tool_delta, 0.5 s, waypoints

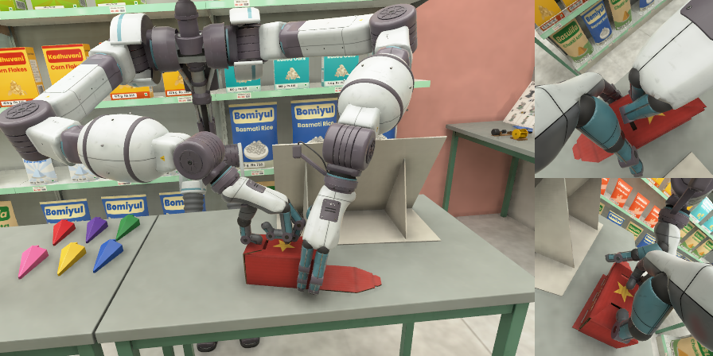R -9 384 627, 9 100 -2, 98 -9 -20, 27, tips 24 25 133, 25 91 135, 9 54 93. L 74 406 612, -11 90 43, 27 -39 88, 119, tips 21 14 152, 30 -130 153, 6 -131 155. Base. Camera 463, -2 34 94, 100 6 0

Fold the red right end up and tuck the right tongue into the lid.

R499498498499500500501t499500501i499500500m500500499 L499499501500500500500t500500501i500500500m500499500 B500500500
